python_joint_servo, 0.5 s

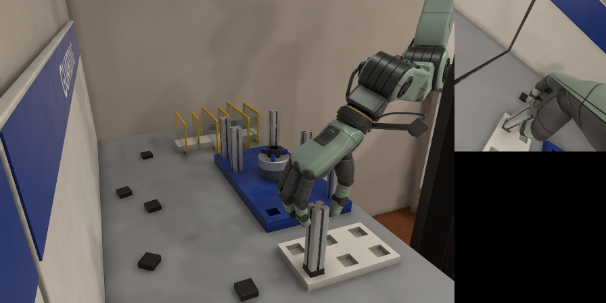R joints -39 24 80 -20 -73 34, 621 371 160, 0 -1 -100, 99 10 0, 46, tips 20 23 148, 27 88 150, 5 88 150, -16 89 145. Torso joints 835. Base. Camera 901 873 532, -20 -89 -41, -97 23 -4
arm.servo_j([-0.681, 0.421, 1.394, -0.355, -1.273, 0.586])
arm.gripper.move(0.046)
arm.move_thumb(0.020, 0.023, 0.148)
arm.move_index(0.027, 0.088, 0.150)
arm.move_middle(0.005, 0.088, 0.150)
arm.move_ring(-0.016, 0.089, 0.145)
torso.move(0.835)
base.move(0.000, 0.000, 0.000)

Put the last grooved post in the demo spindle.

arm.servo_j([-0.680, 0.417, 1.382, -0.357, -1.257, 0.592])
